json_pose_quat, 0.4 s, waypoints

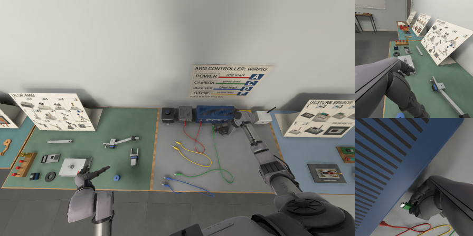R 413 -370 840, 26 90 -35, -27 -28 -92, 2, tips 11 38 124, 21 55 126, 5 55 126, -12 43 55, -28 41 50. L 368 370 993, 54 -29 -79, -28 -95 15, 96, tips 15 12 123, 26 -105 124, 5 -106 125, -16 -106 122, -40 -102 103. Base. Head -18 65. Camera 218 -19 1656, 40 -13 -91, -31 -95 0
{"right": {"position": [0.413, -0.370, 0.840], "rotation": [0.569, -0.800, 0.188, -0.026], "gripper": 0.002, "thumb": [0.011, 0.038, 0.124], "index": [0.021, 0.055, 0.126], "middle": [0.005, 0.055, 0.126], "ring": [-0.012, 0.043, 0.055], "little": [-0.028, 0.041, 0.050]}, "left": {"position": [0.368, 0.370, 0.993], "rotation": [0.115, 0.940, -0.115, 0.301], "gripper": 0.096, "thumb": [0.015, 0.012, 0.123], "index": [0.026, -0.105, 0.124], "middle": [0.005, -0.106, 0.125], "ring": [-0.016, -0.106, 0.122], "little": [-0.040, -0.102, 0.103]}, "base": [0.000, 0.000, 0.000], "head": [-0.314, 1.135]}

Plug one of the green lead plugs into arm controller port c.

{"right": {"position": [0.391, -0.375, 0.842], "rotation": [0.391, -0.898, 0.200, -0.027], "gripper": 0.000, "thumb": [0.020, 0.075, 0.105], "index": [0.019, 0.034, 0.116], "middle": [0.005, 0.036, 0.115], "little": [-0.028, 0.040, 0.050]}, "left": {"position": [0.367, 0.370, 0.993]}}
